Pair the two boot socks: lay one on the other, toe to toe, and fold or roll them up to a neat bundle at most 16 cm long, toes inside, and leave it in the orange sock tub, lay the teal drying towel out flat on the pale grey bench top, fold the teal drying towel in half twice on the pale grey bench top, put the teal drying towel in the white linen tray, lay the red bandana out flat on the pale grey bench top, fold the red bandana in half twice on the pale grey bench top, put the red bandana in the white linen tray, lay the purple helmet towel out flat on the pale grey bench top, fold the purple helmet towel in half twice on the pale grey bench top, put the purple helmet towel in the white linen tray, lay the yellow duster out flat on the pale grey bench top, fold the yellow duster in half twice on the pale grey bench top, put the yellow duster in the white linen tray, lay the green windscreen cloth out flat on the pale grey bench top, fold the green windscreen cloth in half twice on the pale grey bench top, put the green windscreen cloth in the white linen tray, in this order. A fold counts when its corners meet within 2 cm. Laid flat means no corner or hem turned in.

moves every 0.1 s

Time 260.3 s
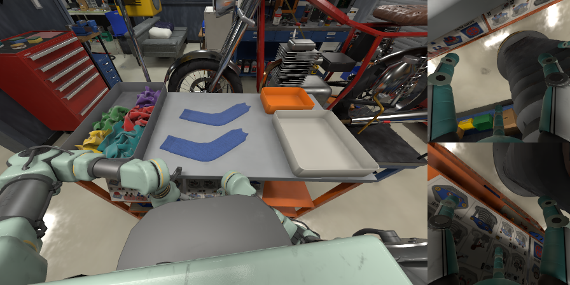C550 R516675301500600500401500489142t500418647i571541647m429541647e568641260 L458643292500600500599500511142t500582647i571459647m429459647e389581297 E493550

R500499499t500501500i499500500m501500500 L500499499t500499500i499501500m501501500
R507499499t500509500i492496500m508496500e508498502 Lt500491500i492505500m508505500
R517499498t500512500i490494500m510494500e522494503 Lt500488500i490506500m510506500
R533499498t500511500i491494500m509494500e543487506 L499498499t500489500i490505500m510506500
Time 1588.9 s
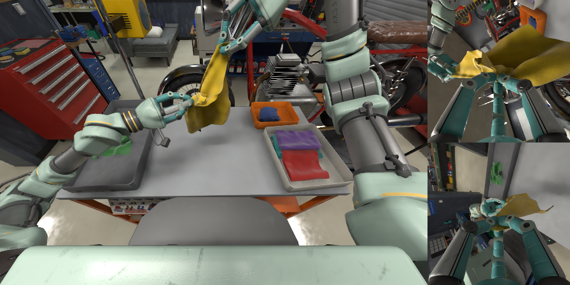C552 R504534352428569499566568468001t500493646i507503645m491505646e577550322 L477571344583504555499600495004t500506648i510493648m491494649e375597276 E500552

R500498499487519493500e502485499
R499498498487519493500 Le502501501
R499498498487519494500
R499499498487520495500
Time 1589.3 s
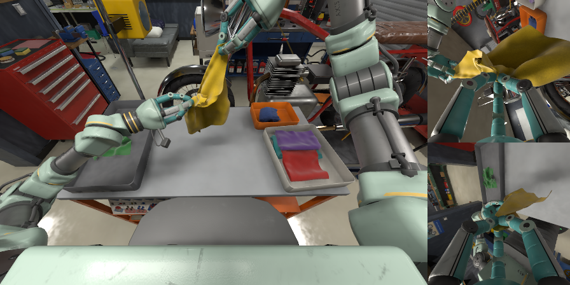C552 R504535352433575504561557445001t500493646i507503645m491505646e579545322 L477571344583504555499600495004t500506648i510493648m491494649e375598275 E500552

R500499498487520497500
R500498498487520500500
R500499497487521502500
R500499498488521503500
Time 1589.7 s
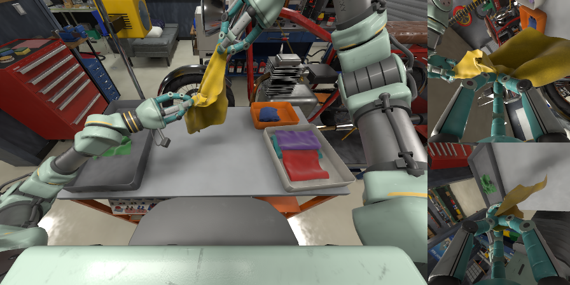C552 R504535352435576508546547425001t500493646i507503645m491505646e581542320 L477571344583504555499600495004t500506648i510493648m491494649e375598275 E500552

R500499498488521502500
R500498498488521502500
R500498497488521502500
R499498497488521503500
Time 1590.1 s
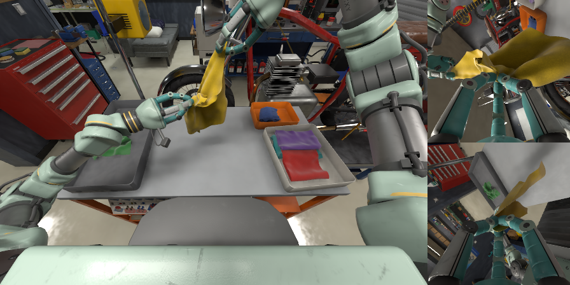C552 R503535352436576513525536410001t500493646i507503645m491505646e584540319 L477571344583504555499600495004t500506648i510493648m491494649e375598275 E500552

R499499498488521503500
R499498498488520503500
R500499498488520502500
R500498498488520502500
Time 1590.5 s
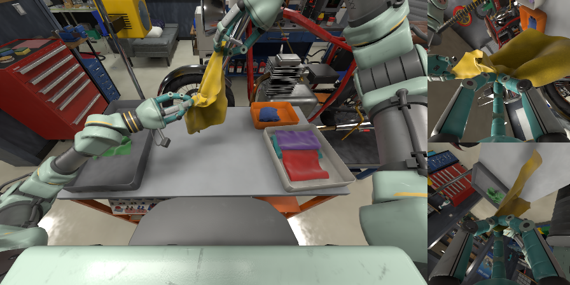C552 R503535352437576517503524403001t500493646i507502645m491505646e586538318 L477571344583504555499600495004t500506648i510493648m491494649e375598275 E500552

R500499498488521502500
R500498498488521503500
R500499498488521503500
R500499498488521503500
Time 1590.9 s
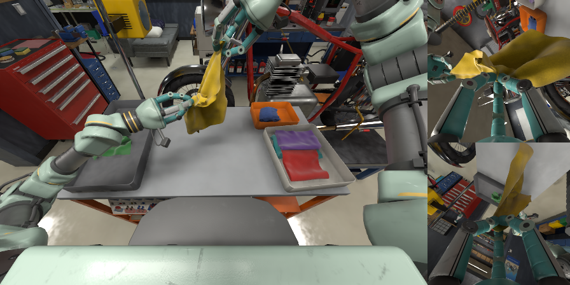C552 R503535352439577521479510403000t500493646i507502645m491505646e588534316 L477571344583504555499600495004t500506648i510493648m491494649e375598275 E500552

R500499498488521502500
R500498498488521502500
R500498498490517502500
R500498498492513502500
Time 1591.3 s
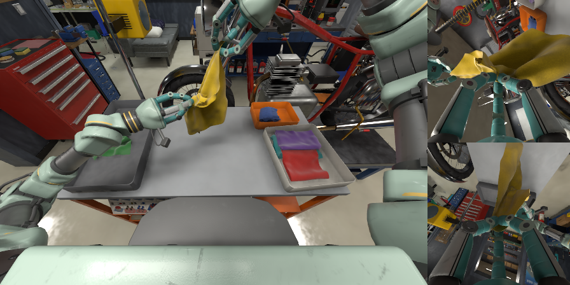C552 R503535352443578524460499409000t500493646i507502645m491505646e589530315 L477571344583504555499600495004t500506648i510493648m491494649e375598275 E500552

R500499499496508501500
hold
hold
R501498498500500500500
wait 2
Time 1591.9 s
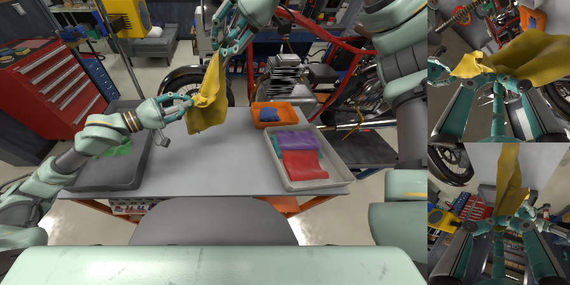C552 R502535352444579525453495412000t500493646i507502645m491505646e589528315 L477571344583504555499600495004t500506648i510493648m491494649e375598275 E500552

hold
R501498499498503502500
R500498499496507504500
R500498498494513506500
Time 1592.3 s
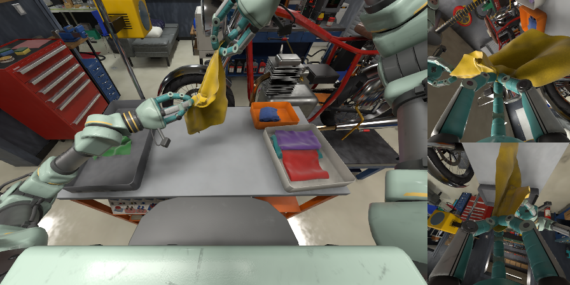C552 R502535352443578525450491414000t500493646i507502645m491505646e589528314 L477571344583504555499600495004t500506648i510493648m491494649e375598275 E500552

R500499498492516508500
R500499497491519509500
R500499498490519510500
R500498498490520510500
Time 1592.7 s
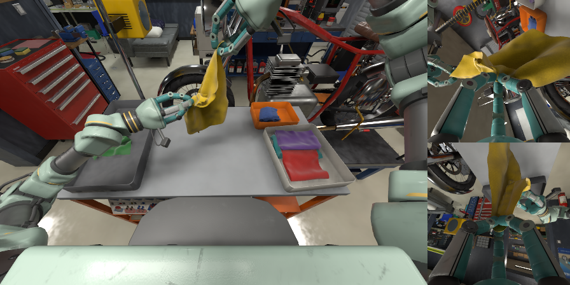C552 R502535352441575529437480425000t500493646i507502645m491505646e592528313 L477571344583504555499600495004t500506648i510493648m491494649e375598275 E500552

R500498498490519510500
R500498498490519510500
R500498498490519510500
R501498498490520510500
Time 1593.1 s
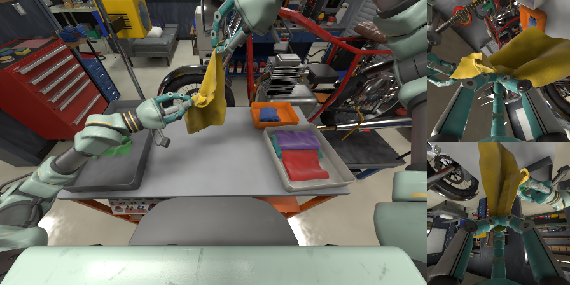C552 R502534352440572534425462446000t500493646i507502645m491505646e594527312 L477571344583504555499600495004t500506648i510492648m491494649e375598275 E500552

R501498498490520510500
R500499498490520510500
R500498498490519510500
R500498498490519510500
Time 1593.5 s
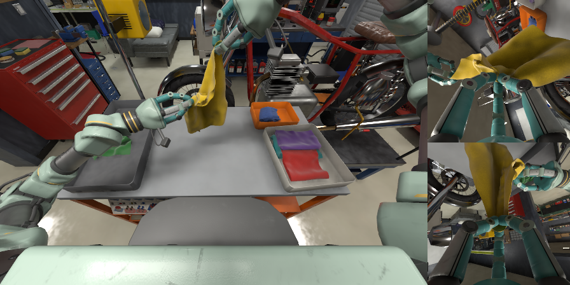C552 R502534352440570540420449469000t500493646i507502645m491505646e596525310 L477571344583504555499600495004t500506648i510492648m491494649e375598276 E500552

R500498498490519510500
R500498498490520510500
R499498498490520510500
R500497498490520510500
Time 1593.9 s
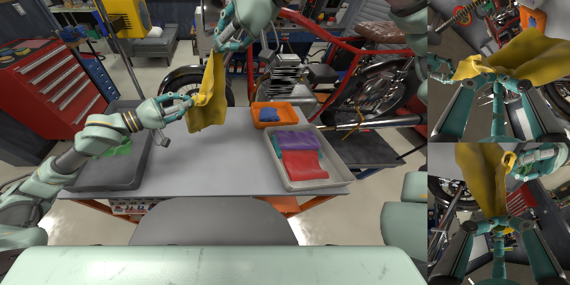C552 R502534352442568545422438493000t500493646i507502645m491505646e597523308 L477571344583504555499600495004t500506648i510492648m491494649e375598276 E500552

R500498498490519510500
R500498498490519510500
R500498498490519509500
R500498498492516508500
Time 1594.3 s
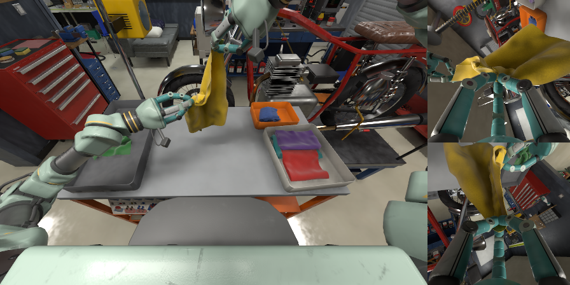C552 R501534351445567550430430517000t500493646i507502645m491506646e597519307 L477571344583504555499600495004t500506648i510492648m491494649e375598276 E500552

R499498498494513506500
hold
R500498498498504502500
hold
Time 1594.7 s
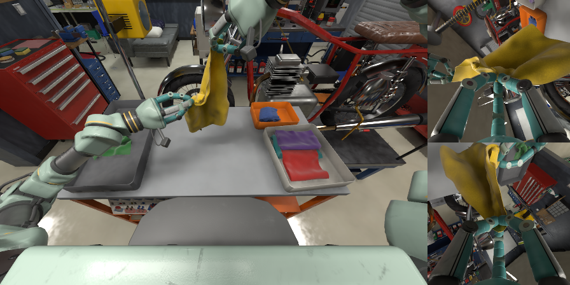C552 R501534351447567552435428526000t500493646i507502645m491506646e597517306 L477571344583504555499600495004t500506648i510492648m491494649e375598276 E500552

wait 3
R501499499
hold
L500499498
L499500498
L497502498
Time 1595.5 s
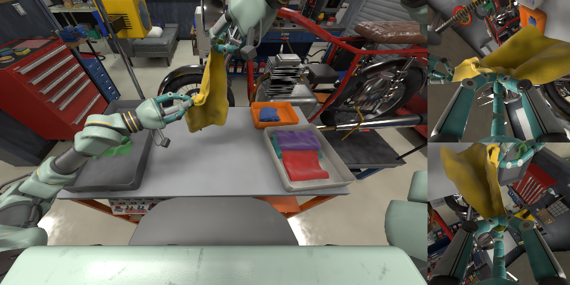C552 R501534351447567552436428526000t500493646i507502645m491506646e597517306 L477571344583504555499600495004t500506648i510492648m491494649e375598275 E500552

L495504499
L494506499
L494507499
L494507498
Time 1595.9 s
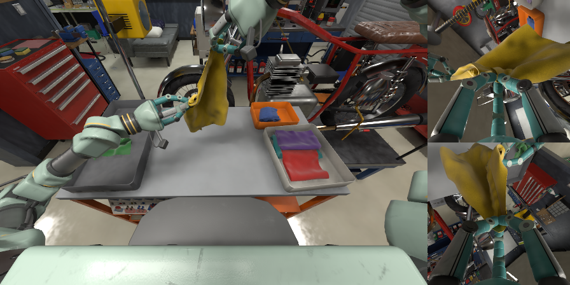C552 R501534351447567552436428526000t500493646i507502645m491506646e597517306 L475573344583504555499600495004t500506648i509492648m491494649e373597273 E500552

L494507498
L494506498
L495505498
L497503498
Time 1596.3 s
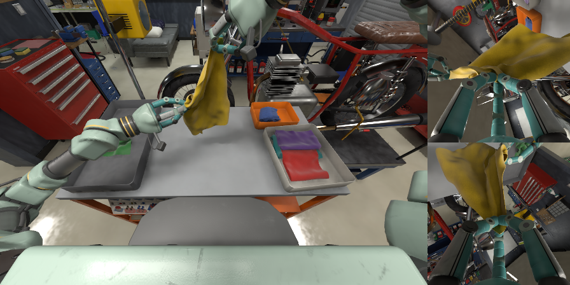C552 R501534351447567552436428526001t500493646i507502645m491506647e597517306 L473575344583503555499600496004t500506648i509492648m491494649e371596271 E500552

hold
hold
hold
hold
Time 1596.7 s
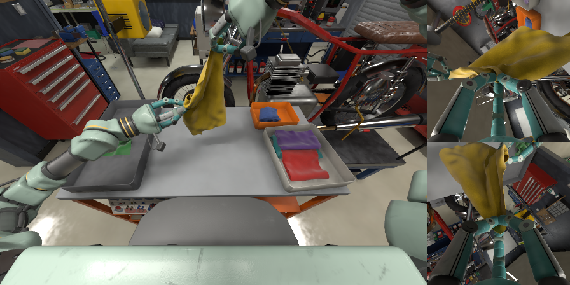C552 R501534351447567552436428526001t500493646i507501645m491506647e597517306 L472576344583503555499600495004t500506648i509492648m491494649e371595270 E500552

Lt500485492i485511489m518512488
L500499498t500499497i496505495m507505494
R501498498 Lt500521499i514495498m487494498
Lt500535499i525488499m475486498
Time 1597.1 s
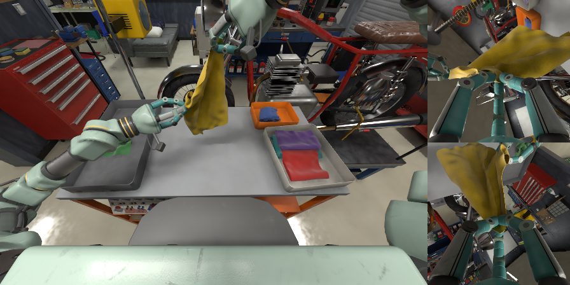C552 R501534351447567552436428526000t500493646i507502645m491506646e597517306 L472576344583504555499600495016t500516647i514491646m487493646e370595270 E500552

Lt500532499i527487500m472483500
Li518490500m481489500
Lt500506499i508496500m492496500
Li502499500
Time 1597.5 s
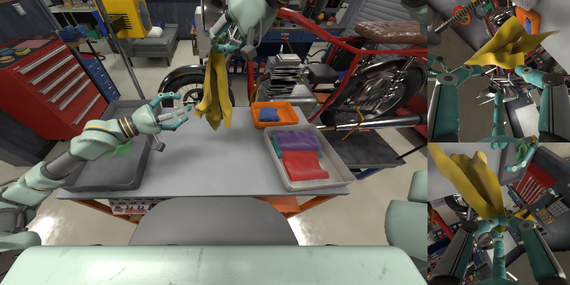C552 R501534351447567552436428526000t500493646i507502645m491506646e597517306 L472576344583504555499600495067t500542646i536479647m464479647e370595270 E500552

hold
hold
L501499498
hold
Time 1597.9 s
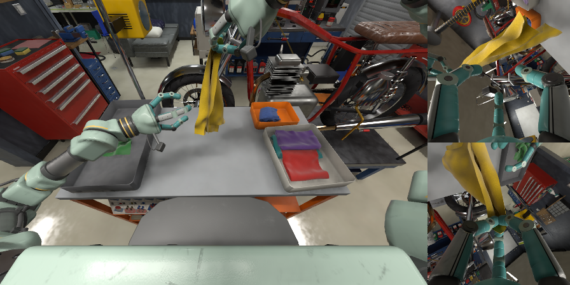C552 R501534351447567552436428526000t500493646i507502645m491506646e597517306 L472576344583504555499600495067t500542646i536479647m464479647e370595270 E500552

L500499498
hold
L500499498
hold
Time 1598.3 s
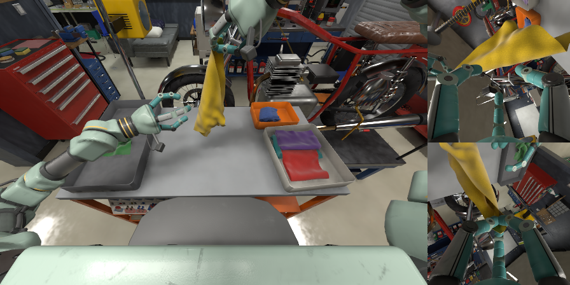C552 R501534351447567552436428526000t500493646i507502645m491506646e597517306 L472576344583504555499600495067t500542646i536479647m464479647e370595269 E500552

hold
hold
hold
L498500496498502498500
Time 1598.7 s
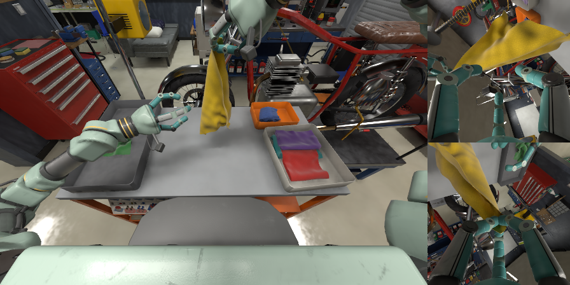C552 R501534351447567552436428526000t500493646i507502645m491506646e597517306 L472576344583504555499600495067t500542646i536479647m464479647e370595269 E500552

L494502493496503495500
L491504491493504493500
L488506491492504491500e486482488
L487506491491504491500e492494486
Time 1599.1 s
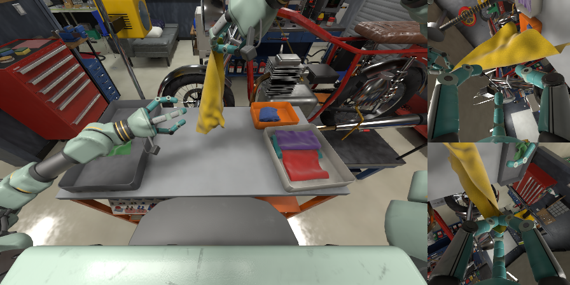C552 R501534351447567552436428526000t500493646i507502645m491506646e597517306 L469578342586501552505599489067t500542646i536479647m464480647e366589266 E500552

L485507491490505489500
L484506489490506488500
L484507487489507486500
L484507486489507486500
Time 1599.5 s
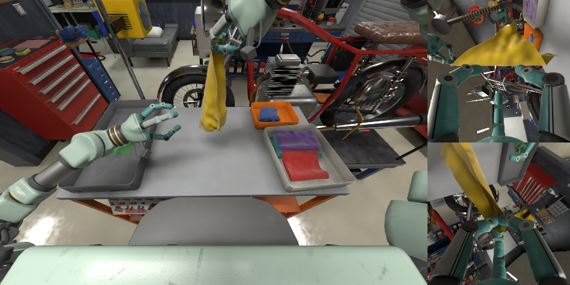C552 R501534351447567552436428526000t500493646i507502645m491506646e597517306 L463581338589495546518595475067t500542646i536479647m464480647e366595259 E500552

L486506488491506488500
L490504490493505491500
hold
hold
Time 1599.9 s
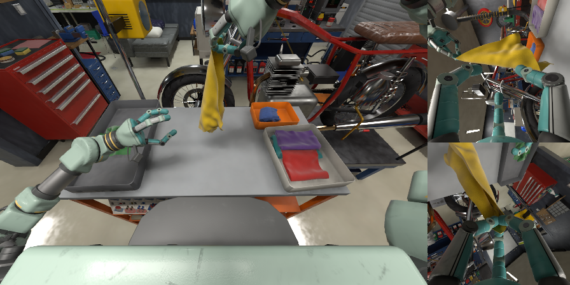C552 R501534351447567552436428526000t500493646i507502645m491506646e597517306 L460582336590490542525591467067t500542646i536479647m464480647e369603253 E500552

hold
hold
hold
hold
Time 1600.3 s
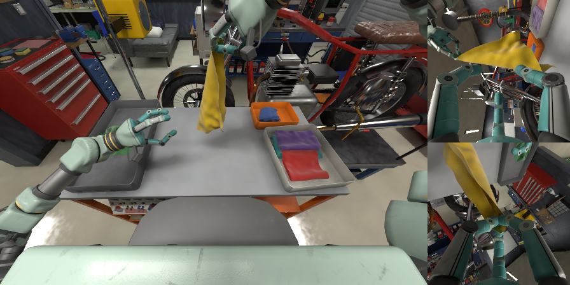C552 R501534351447567552436428526000t500493646i507502645m491506646e597517306 L460583336590490542525591467067t500542646i536479647m464480647e369603253 E500552

hold
hold
hold
hold
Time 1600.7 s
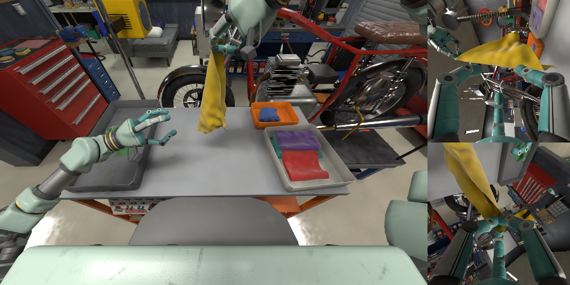C552 R501534351447567552436428526000t500493646i507502645m491506646e597517306 L460583336590490542525591467067t500542646i536479647m464480647e369603253 E500552

hold
hold
hold
hold
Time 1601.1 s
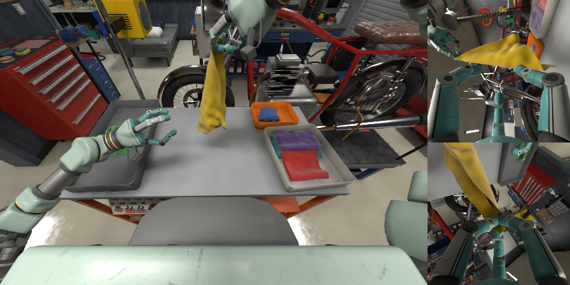C552 R501534351447567552436428526000t500493646i507502645m491506646e597517306 L460583336590490542525591467067t500542646i536479647m464480647e369603253 E500552

hold
hold
hold
hold
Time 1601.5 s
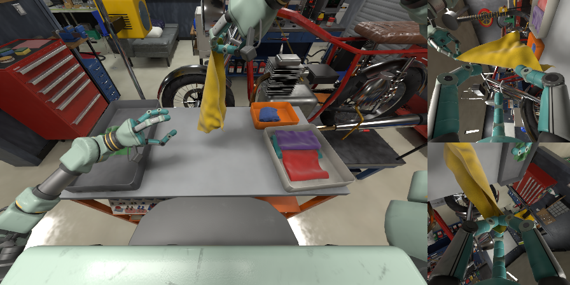C552 R501534351447567552436428526000t500493646i507502645m491506646e597517306 L460583336590490542525591467067t500542646i536479647m464480647e369603253 E500552

hold
hold
hold
hold
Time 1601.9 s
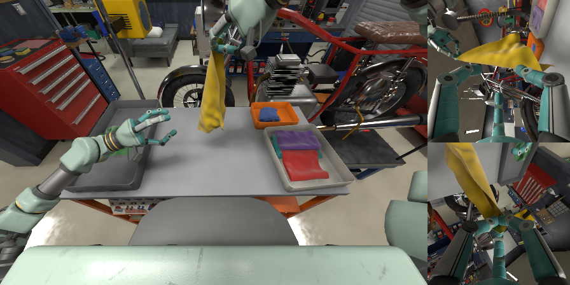C552 R501534351447567552436428526000t500493646i507502645m491506646e597517306 L460583336590490542525591467067t500542646i536479647m464480647e369603253 E500552

hold
hold
R499498502499503502500 L502500499500497500500t500493500i493504500m507504500
R497498505497507504500 L503501499499494499500t500488500i489506500m511506500
R493497509494512507500e488499507 L505503498499491499500t500488500m511506500
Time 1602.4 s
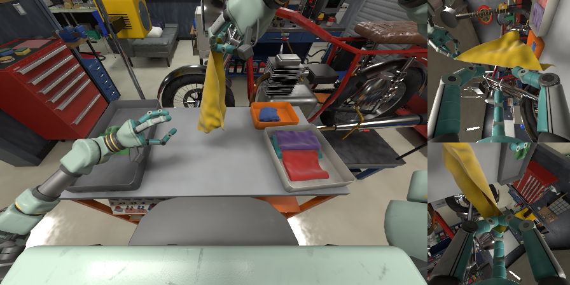C552 R500534353447567553439427530000t500493646i507502645m491506646e596517307 L460583336589490545527590467051t500533646i529483647m471483647e369603252 E500552

R490497512492516509500 L507504498499488499500t500499500i498501499m503501499
R489497514491518510500 L509505498499486499500t500495499i493504498m507504498
R489497515491519510500 L510505498499485498500t500499500i499501500m502501500
R489497515491520511500 L510504498499485498500t500494499i494504499m507504499e484466517
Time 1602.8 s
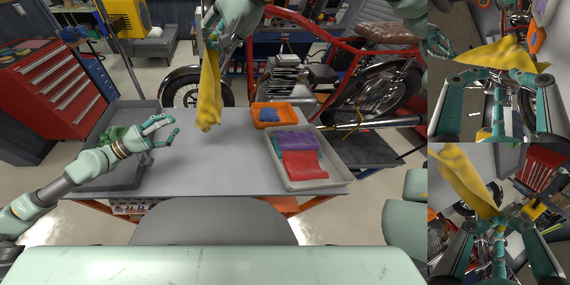C552 R497534357450567556452425546000t500493646i507502645m491506646e591515309 L462585336582489556532590470040t500529646i524486646m477486646e366599252 E500552

R489497514491520511500 L509504498499485498500t500492498i491505497m510506497e487467523
R489498513491520511500 L508506499499485499500t500500501i499500500m501500500e494478523
R489498513491519511500 L508508499499485499500t500497500i496502499m504502499e502493521
R489498513492519512500 L510507500499485499500t500502501i504498502m494497502e509506518
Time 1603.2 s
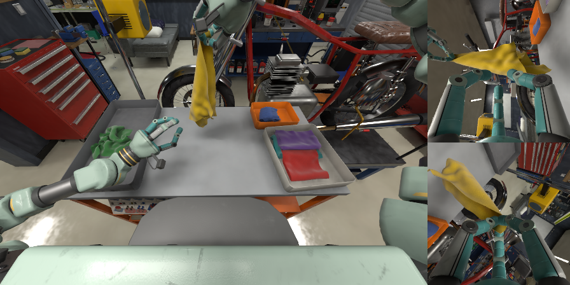C552 R493533362455567559473427562000t500493646i507501645m491506646e585511310 L465587336571488569539589475031t500526646i520488645m481489645e363590258 E500552

R489497513492519512500 L512506500498486499500e514516517
R489496513493519513500 L512506501498486499500t500502501e518522516
R490496513492519513500 L513507502498487499500
R490497512492519513500 L513507503499487499500
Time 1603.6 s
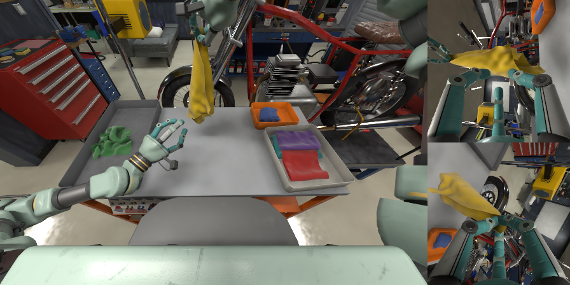C552 R489532367459566563501432573000t500493646i507501645m491506646e579509311 L468590337558489581544588481037t500527647i522487646m477487646e368596263 E500552

R490497512492519513500 L513506504499487499500
R489497512493519512500 L513506504499487499500
R490498512493518512500 L513506503498487499500
R492497510494516510500 L512505503499489499500
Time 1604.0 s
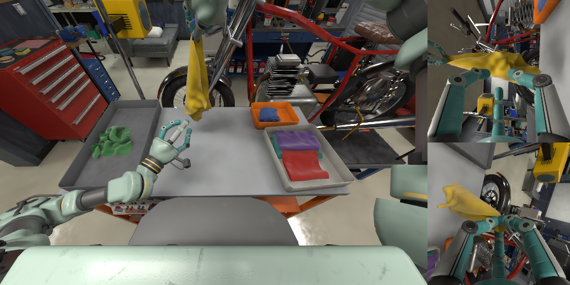C552 R485532372464567565526440576000t500493646i507501645m491506646e573507311 L471592339546489588548587486037t500527647i523487646m477487646e377607267 E500552

R494498506495512508500 L510503502499492499500
R497498503497507505500 L506501501500495499500
hold
R500498499500501501500
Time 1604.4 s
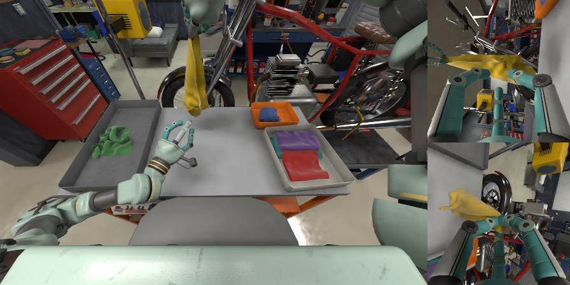C552 R484532373465567566535445575000t500493646i507501645m491506647e569505311 L473593340540489591549586489037t500527647i523487646m477487646e383613268 E500552

hold
hold
hold
hold
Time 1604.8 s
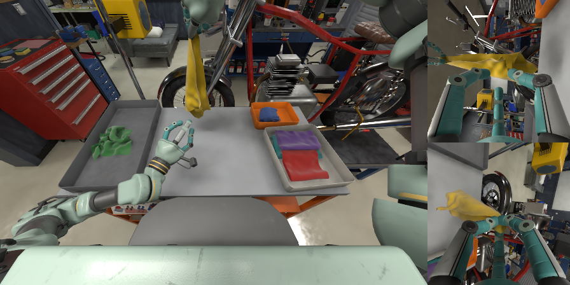C552 R483532373466567566536444575000t500493646i507501645m491506646e569505311 L473593340540489591549586489037t500527647i523487646m477487646e383613268 E500552

hold
hold
hold
hold
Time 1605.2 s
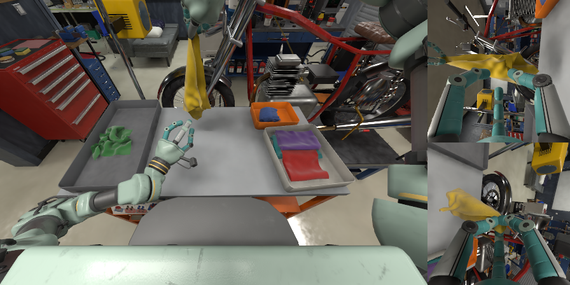C552 R483532373466567566535444575000t500493646i507501645m491506647e569505311 L473593340540489591549586489037t500527647i523487646m477487646e383613268 E500552

hold
hold
hold
hold
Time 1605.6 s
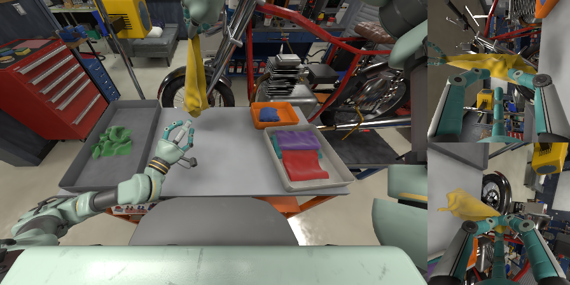C552 R483532373466567566535444575000t500493646i507501645m491506647e569505311 L473593340540489591549586489037t500527647i523487646m477487646e383613268 E500552

hold
hold
hold
hold
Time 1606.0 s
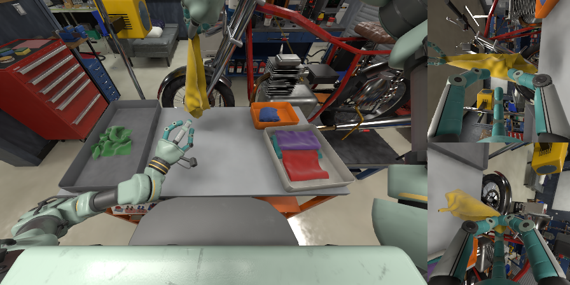C552 R483532373466567566536444575000t500493646i507501645m491506647e569505311 L473593340540489591549586489037t500527647i523487646m477487646e383613268 E500552

hold
hold
hold
hold
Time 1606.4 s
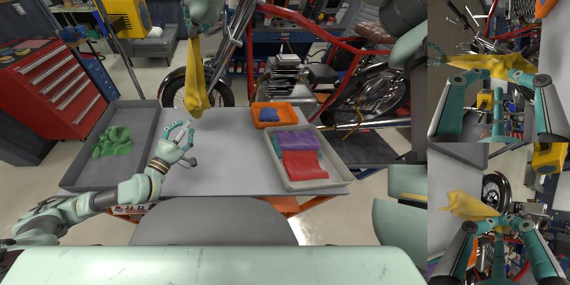C552 R483532373466567566536444575000t500493646i507501645m491506647e569505311 L473593340540489591549586489037t500527647i523487646m477487646e383613268 E500552

hold
hold
hold
hold
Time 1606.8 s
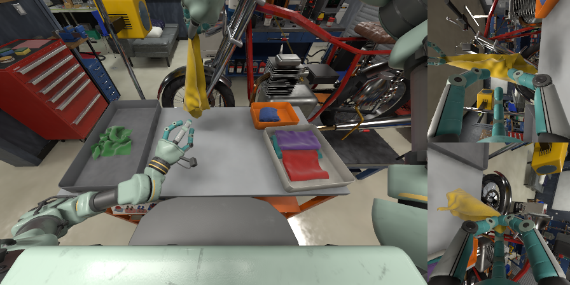C552 R483532373466567566536444575000t500493646i507501645m491506646e569505311 L473593340540489591549586489037t500527647i523487646m477487646e383613268 E500552

hold
hold
hold
hold
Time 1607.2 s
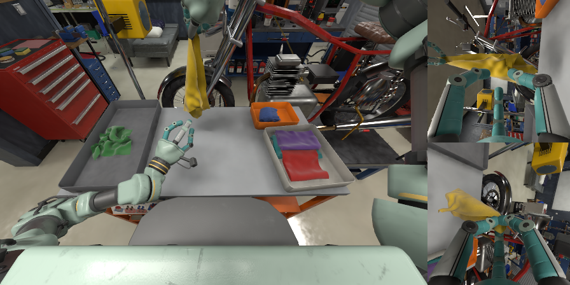C552 R483532373466567566536444575000t500493646i507501645m491506646e569505311 L473593340540489591549586489037t500527647i523487646m477487646e383613268 E500552

hold
hold
hold
hold
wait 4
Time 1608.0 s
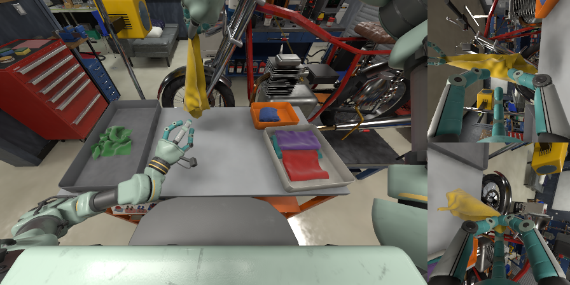C552 R483532373466567566535444575000t500493646i507501645m491506647e569505311 L473593340540489591549586489037t500527647i523487646m477487646e383613268 E500552

L506498501500496500500
L511497504500492501500
L517496507499487501500
L521496511499483501500
